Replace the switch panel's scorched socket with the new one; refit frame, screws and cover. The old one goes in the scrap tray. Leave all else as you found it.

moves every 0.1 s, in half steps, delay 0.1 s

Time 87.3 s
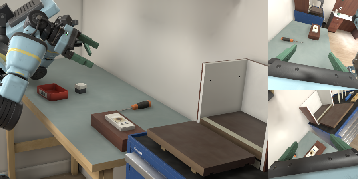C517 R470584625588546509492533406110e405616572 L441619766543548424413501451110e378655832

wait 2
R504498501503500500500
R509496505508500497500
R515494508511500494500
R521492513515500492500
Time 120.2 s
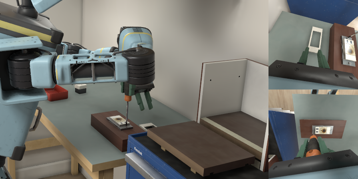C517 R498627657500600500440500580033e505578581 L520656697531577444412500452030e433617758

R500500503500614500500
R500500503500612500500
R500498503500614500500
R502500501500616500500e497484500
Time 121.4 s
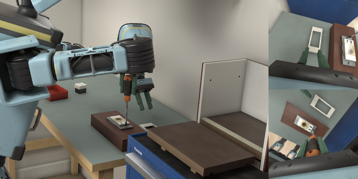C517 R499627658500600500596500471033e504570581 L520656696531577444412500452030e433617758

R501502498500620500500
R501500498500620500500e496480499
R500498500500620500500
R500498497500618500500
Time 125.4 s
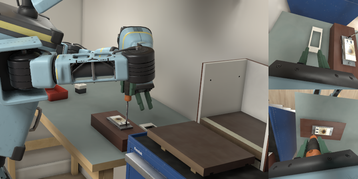C517 R498627657500600500433500574033e505578581 L520656697531577444412500452030e433617758

R500498503500614500500
R500502500500616500500
R502500501500618500500e499486502
R502498501500620500500
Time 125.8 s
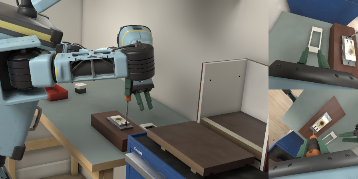C517 R498627658500600500512500599033e504575581 L520656697531577444412500452030e432617758

R500498503500620500500
R502500501500620500500
R502500501500620500500
R500500500500620500500e497482500
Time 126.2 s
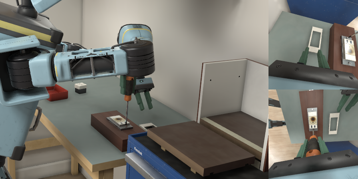C517 R499626658500600500585500552033e504573581 L520656697531577444412500452030e433617758

R500500500500620500500
R501500498498620499500
R501500498498618499500
R503500500500618500500
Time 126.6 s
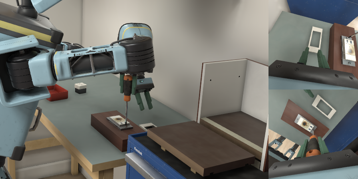C517 R499627658500600500594500466033e504570581 L520656697531577444412500452030e433617758

R501500498500620500500e496482499
R501500498500620500500
R500498500498620499500
R498500499500620500500
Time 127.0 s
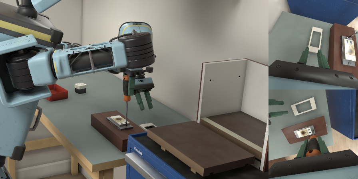C517 R499626657500600500532500405033e503567581 L520656697531577444412500452030e433617758

R500500497500618500500e496482499
R500506497500604500500
R498512499500584500500
R500510500500528500500
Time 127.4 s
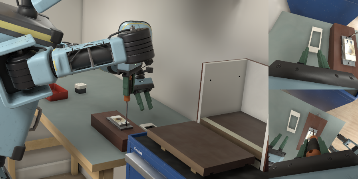C517 R499627657500600500450500413033e502563581 L520656696531577444412500452030e433617758

R500508500499464502500
R500506500499416502500
R500506500499390502500e504516501
R500506500499380502500
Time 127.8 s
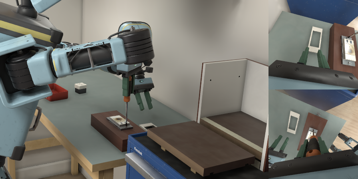C517 R499627657500600500462500407033e502565581 L520656697531577444412500452030e433617758

R499506502500378500500
R499506502500378500500
R499506502499378502500e503514500
R498506499499378502500
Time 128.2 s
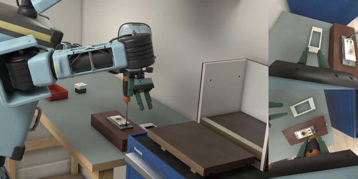C517 R499627658501600500548500412033e503568581 L520656696531577444412500452030e433617758

R498506499499378502500
R498506499499378502500
R498506499499376502500
R497506497499376502500e503512500
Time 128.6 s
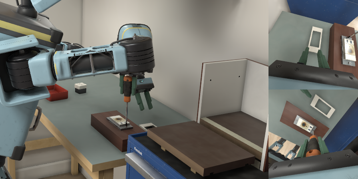C517 R499627658501600500598499482033e504571581 L520656697531577444412500452030e433617758

R497506497499378502500
R498506499499378502500
R500506497499378502500
R500506497499380502500e501512498
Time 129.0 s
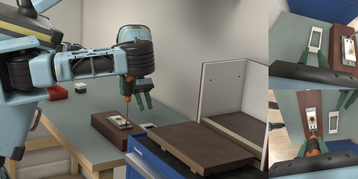C517 R499627658501600500575499566033e504573581 L520656697531577444412500452030e433617758

R500506497499382502500
R500506497499382502500
R500506497499384502500
R500506497499384502500e501510498
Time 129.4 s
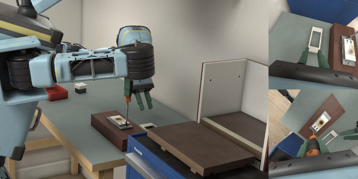C517 R498627658501600500498500600033e504576581 L520656697531577444412500452030e433617758

R503506497499382502500
R503506497499392502500
R501506498499408502500
R501506498499434502500
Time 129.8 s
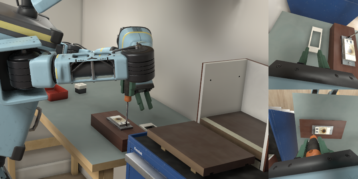C517 R498627657500600500425500566033e505577580 L520656697531577444412500452030e433617758

R500506497499468502500
hold
hold
hold
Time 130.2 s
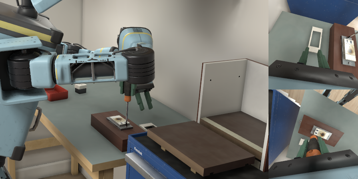C517 R499627657500600500409500542033e505578580 L520656697531577444412500452030e433617758

R498500499499530502500
R498494499499564502500e499486502
R498494499499590502500
R497494500497604500500
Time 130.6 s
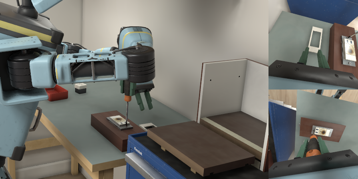C517 R499627657500600500426500568033e505577580 L520656697531577444412500452030e433617758

R499498502498612499500
R500500503500614500500
R502502501501616498500e498488496
R502500501501618498500
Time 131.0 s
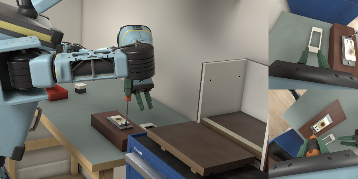C517 R498627658499600499501501600033e504575581 L520656697531577444412500452030e433617758

R502498501500620500500
R502500501500620500500
R500500503500618500500e497484500
R499500502500620500500
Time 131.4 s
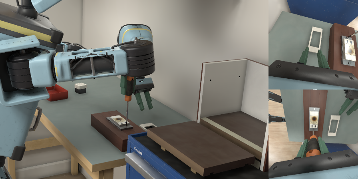C517 R499627658500600500579500562033e504573581 L520656697531577444412500452030e433617758

R500498500500620500500
R502500501500620500500
R503500500500620500500e497484500
R501500498498620499500
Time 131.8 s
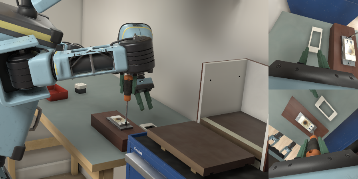C517 R499626658499600500597501477033e504570581 L520656696531577444412500452030e433617758

R501500498498620499500
R501500498500620500500
R501498498500620500500e496482499
R501498498500618500500
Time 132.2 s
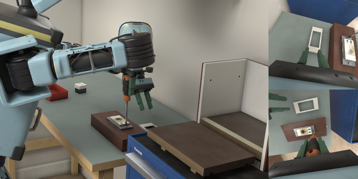C517 R499627657500600500542500409033e503567581 L520656697531577444412500452030e433617758

R501500498498620499500
R500500497498618499500e494478498
R498506499500604500500
R498512499500584500500
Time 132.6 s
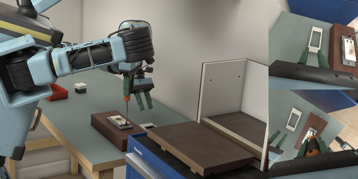C517 R499627657500600500458500409033e502563581 L520656697531577444412500452030e433617758

R500512500500528500500
R500508500499464502500
R500508500499416502500
R500508500499390502500e504516501
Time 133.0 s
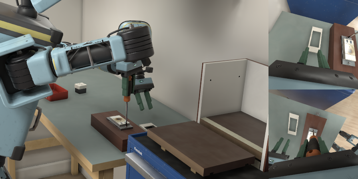C517 R499627657500600500454500411033e502562581 L520656697531577444412500452030e433617758

R500508500500380500500
R500508500500378500500
R500508500499378502500
R500508500499378502500
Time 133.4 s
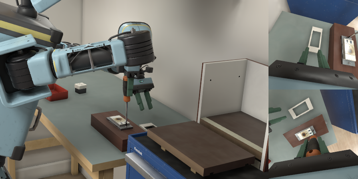C517 R499627657500600500538500407033e503566581 L520656696531577444412500452030e433617758

R497508500499378502500e503514503
R498508499500378500500
R498508499499376502500
R498508499499376502500
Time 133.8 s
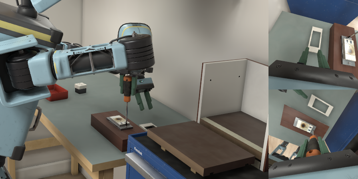C517 R499627658501600500592499461033e503568581 L520656696531577444412500452030e433617758

R497508497499378502500
R498508496499378502500e503514497
R498508496499378502500e503514497
R498508496499378502500e503514500
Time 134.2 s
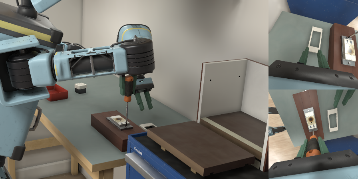C517 R499627658501600500582499557033e504572581 L520656697531577444412500452030e433617758

R500508497499380502500e502512501
R500508497497382503500
R500508497499382502500
R500508497499382502500
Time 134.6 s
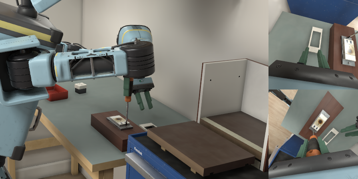C517 R498627658500600500508500600033e504574580 L520656697531577444412500452030e433617758

R501506496499384502500
R501506496499384502500
R501506496499392502500e501506498
R501506498497406500500
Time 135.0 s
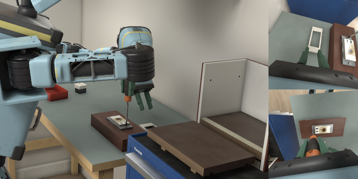C517 R498627657500600501431500572033e505577580 L520656697531577444412500452030e433617758

R501506498497434500500
R500508497497468500500
hold
hold
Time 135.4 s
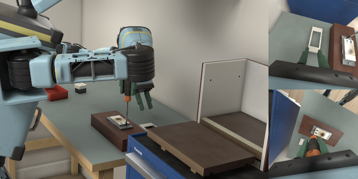C517 R498627657500600500409500541033e505577580 L520656697531577444412500452030e433617758

hold
R500500497499530502500
R500494497499566502500
R498494499499590502500
R497496500497604500500e497484503
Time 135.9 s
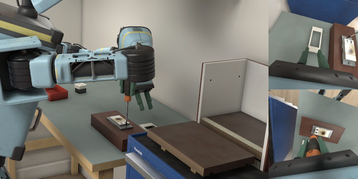C517 R499627657500600501421500561033e505577580 L520656697531577444412500452030e433617758

R499498502500612500500
R500500503500616500500
R502500501500616500500
R502498501500618500500e497484503
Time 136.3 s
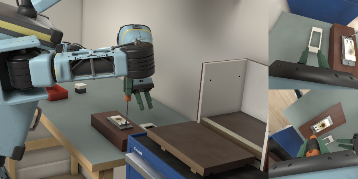C517 R498626657500600500480500598033e504574581 L520656697531577444412500452030e433617758

R500500503500620500500
R500500503500620500500
R502500501501620498500
R502500501501618498500
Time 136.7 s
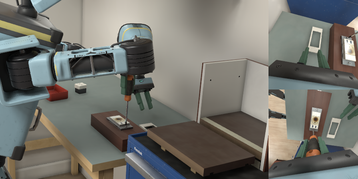C517 R499626658499600500572501570033e504572581 L520656697531577444412500452030e433617758

R500500500500618500500e497482500
R501500498500620500500
R503498500500620500500
R503498500500620500500
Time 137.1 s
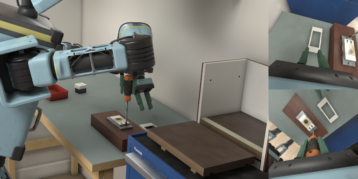C517 R499626658500600500599500488033e503569581 L520656696531577444412500452030e433617758

R501500498500620500500e494478500
R501500498500620500500
R501500498500620500500
R501502498499620502500
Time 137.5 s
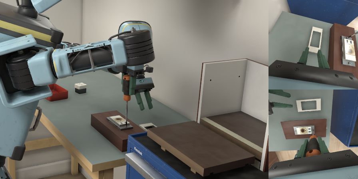C517 R499626657500600500553500415033e502565581 L520656697531577444412500452030e433617758

R500500497500620500500
R498500499498618499500e493476502
R498506499500604500500
R500512500500584500500
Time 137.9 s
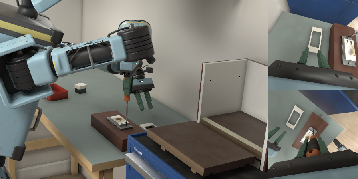C517 R499626657500600500467500406033e501561581 L520656696531577444412500452030e433617758

R501510498499528502500
R500508500497464500500
R500508500498416499500
R500508500500392500500
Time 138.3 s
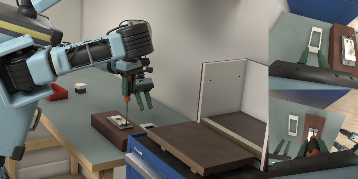C517 R499627657500600500441500419033e501561581 L520656697531577444412500452030e433617758

R501508498499380502500e506520500
R500508500499378502500e504516501
R500508500499378502500e504518501
R498508499499376502500
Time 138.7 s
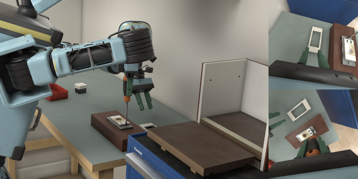C517 R499627657500600500527500404033e502564581 L520656697531577444412500452030e433617758

R498508499500376500500
R498508499500378500500
R498508499499378502500
R498508499499378502500e503514503
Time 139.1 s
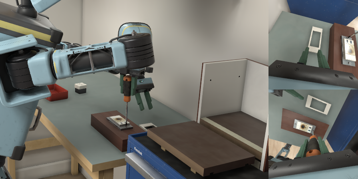C517 R499627658500600500592500461033e503568581 L520656696531577444412500452030e432617758

R498508499499378502500e503512500
R497508497499376502500e503516500
R497508497499378502500e503516500
R498508496499378502500
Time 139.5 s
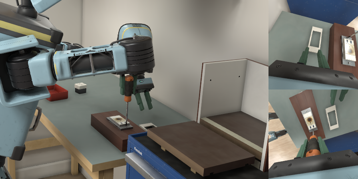C517 R499627658500600500588500548033e504570581 L520656697531577444412500452030e433617758

R498508496499378502500
R500508497499378502500
R501508496499380502500
R501508496499380502500e501510498
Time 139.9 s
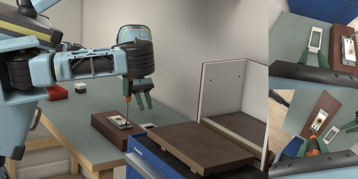C517 R498627658501600500518499598033e504573580 L520656697531577444412500452030e433617758

R501508496497382500500
R500508497497384500500
R501508496497394500500
R501508496499408502500
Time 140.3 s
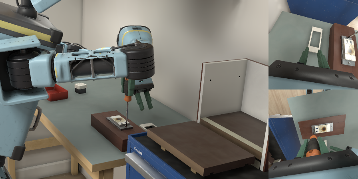C517 R498627657500600500437500577033e504575580 L520656697531577444412500452030e433617758

R503508497499438502500
R501508498497472500500
hold
R500508497497496500500
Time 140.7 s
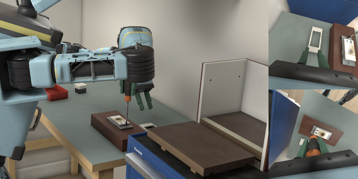C517 R499627657500600501409500542033e505577580 L520656696531577444412500452030e433617758

hold
hold
R500504497497520500500
R500496497497550500500e499488502
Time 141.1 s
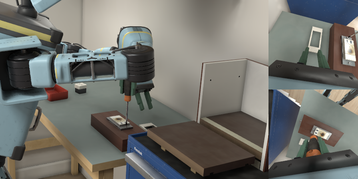C517 R499627657500600501409500541033e505577580 L520656697531577444412500452030e433617758

R500494497497578500500
R498494499497600500500
R497498500500610500500
R500498503500614500500e498486499
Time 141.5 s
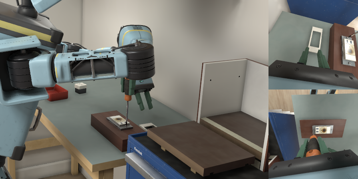C517 R498626657500600499443500582033e504575580 L520656696531577444412500452030e433617758

R500500503500616500500
R500500503500616500500
R499500502501618498500
R502498501501620498500e497484497
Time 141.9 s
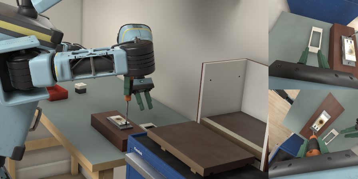C517 R498626658500600499525501597033e504573581 L520656697531577444412500452030e433617758

R503500500500620500500
R502500501500620500500
R502502501500620500500e497484500
R502500501500620500500
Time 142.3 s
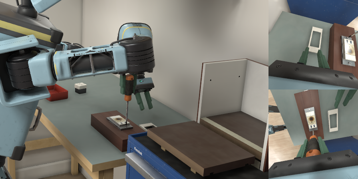C517 R499626658500600500591500540033e503570581 L520656697531577444412500452030e433617758

R502500501500620500500
R503500500500618500500
R501500498500620500500e494478500
R501500498500620500500
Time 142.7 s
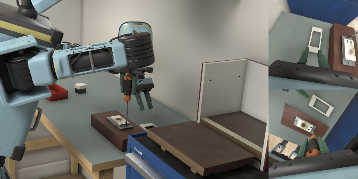C517 R499626658500600500589500454033e503567581 L520656697531577444412500452030e433617758

R501498498498620499500
R498500499500620500500
R498498499500620500500
R500500497500618500500e492474503
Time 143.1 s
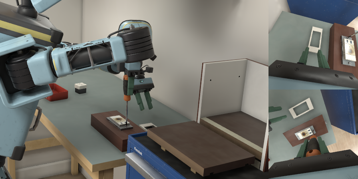C517 R499626657500600500519500402033e502562581 L520656697531577444412500452030e433617758

R501504498500610500500
R501508498500596500500
R501512498499554502500
R501508498497488500500
